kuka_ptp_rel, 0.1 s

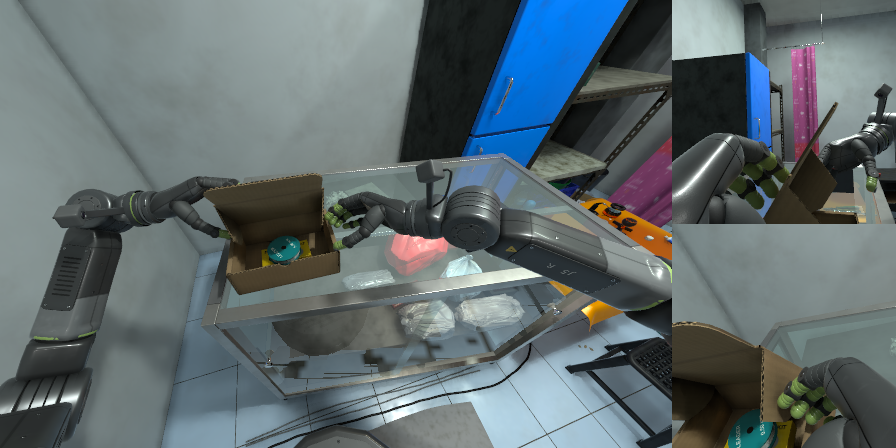R joints 89 39 -75 113 -101 34 -105, 481 63 124, -30 81 -50, 94 34 0, 60, tips 15 9 125, 21 85 126, 4 84 126, -12 86 122, -27 84 110. L joints 34 47 8 100 123 -74 -17, 469 253 149, -7 -85 -53, -64 44 -63, 56, tips 15 -12 124, 22 -86 125, 4 -80 125, -13 -77 122, -28 -78 109. Torso joints 158. Base. Head 8 32. Camera 184 14 426, 71 12 -69, 14 -99 -3

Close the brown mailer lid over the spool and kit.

R: PTP_REL {A1 -0.46, A2 0.19, A3 -0.14, A4 0.45, A5 -0.78, A6 -0.24, A7 0.41}
R: GRIP(60.7)
R: SET_index({index_x 1.3, index_y 1.1, index_z -1.7})
L: PTP_REL {A1 -1.10, A2 -0.52, A3 0.89, A4 0.85, A5 -0.27, A6 0.13, A7 -1.53}
L: GRIP(53.5)
